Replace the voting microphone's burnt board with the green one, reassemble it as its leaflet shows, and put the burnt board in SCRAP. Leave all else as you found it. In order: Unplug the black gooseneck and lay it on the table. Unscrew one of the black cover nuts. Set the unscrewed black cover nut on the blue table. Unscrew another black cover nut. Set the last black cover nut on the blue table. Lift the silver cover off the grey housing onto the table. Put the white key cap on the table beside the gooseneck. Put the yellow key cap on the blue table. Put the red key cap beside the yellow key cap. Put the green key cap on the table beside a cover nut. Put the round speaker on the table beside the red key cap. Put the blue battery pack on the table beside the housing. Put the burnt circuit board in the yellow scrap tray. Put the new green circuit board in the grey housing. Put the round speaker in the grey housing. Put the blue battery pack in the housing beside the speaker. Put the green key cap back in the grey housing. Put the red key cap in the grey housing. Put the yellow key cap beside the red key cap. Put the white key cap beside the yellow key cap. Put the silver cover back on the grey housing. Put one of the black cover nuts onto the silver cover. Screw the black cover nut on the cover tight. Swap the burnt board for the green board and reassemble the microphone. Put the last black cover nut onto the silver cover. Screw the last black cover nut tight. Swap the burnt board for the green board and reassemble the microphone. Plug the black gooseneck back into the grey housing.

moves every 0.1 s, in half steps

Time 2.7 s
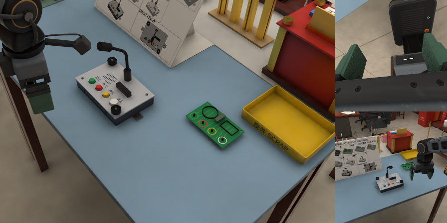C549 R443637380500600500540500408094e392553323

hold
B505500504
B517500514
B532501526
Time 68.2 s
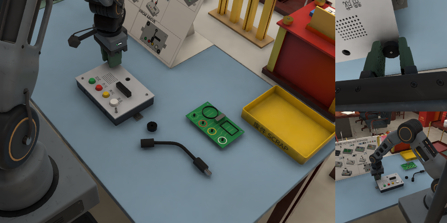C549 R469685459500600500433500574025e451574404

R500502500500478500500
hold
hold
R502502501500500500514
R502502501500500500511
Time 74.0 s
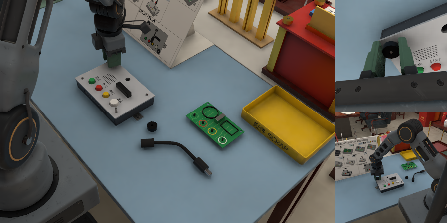C549 R469685459500600500554500416025e451574404

R501500498501390498500
R501500498501390498500
R501500498500392500500
R501500498500392500500
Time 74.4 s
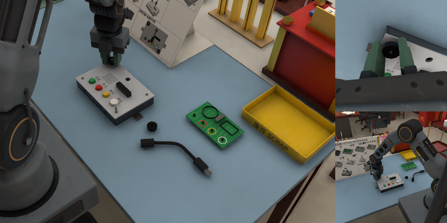C549 R469685459500600500596500473025e451574404

R501500498501392498500
R501500498501392498500
R501500498501390498500
R501500498501390498500
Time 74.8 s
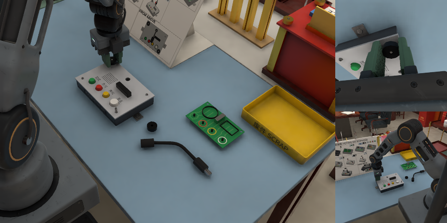C549 R469685459499600500579500562025e451574404

R501500498501392498500
R501500498501392498500
R501500498501392498500
R500500500501390498500
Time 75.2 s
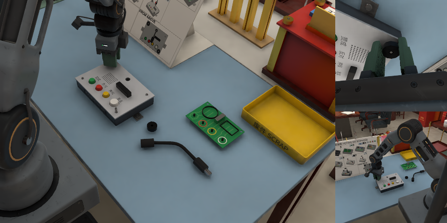C549 R469685459499600500508500600025e451574404

R500502500501390498500
R500502500503392499500
R500502500503390499500
R501502498501414498500
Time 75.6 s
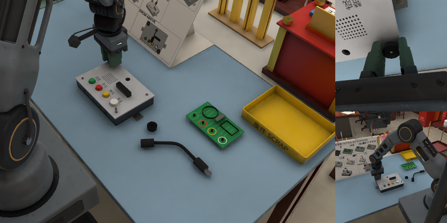C549 R469685459500600500433500574025e451574404

R500502500500460500500
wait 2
R500502500500500500515
R500502500500500500511
hold
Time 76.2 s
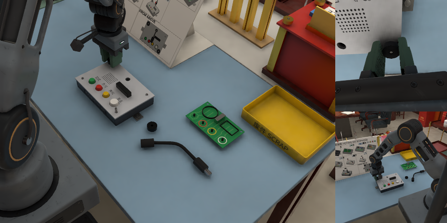C549 R469685459500600500426500567025e451574404

hold
hold
hold
R500498500500508500500
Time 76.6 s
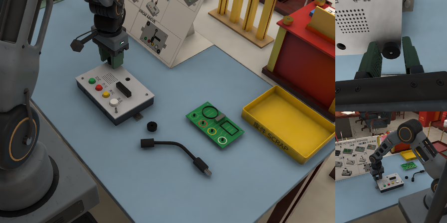C549 R469685459500600500426500567036e451575404

R500498500500546500500
R500500500500588500500
R500500500500606500500
R500500500500610500500
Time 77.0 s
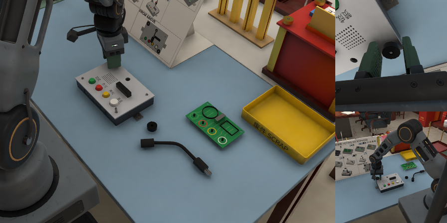C549 R469685459500600500473500596036e451574404

R501500498500608500500
R501500498500608500500
R500500500500608500500
R500500500500608500500
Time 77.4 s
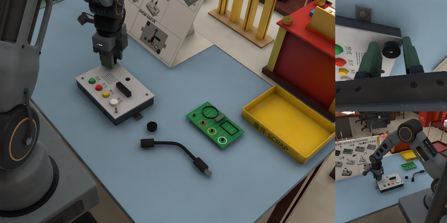C549 R469685459500600500553500585036e451574404

R500500500502610501500
R500500500502610501500
R500500500499608502500
R500500500499608502500
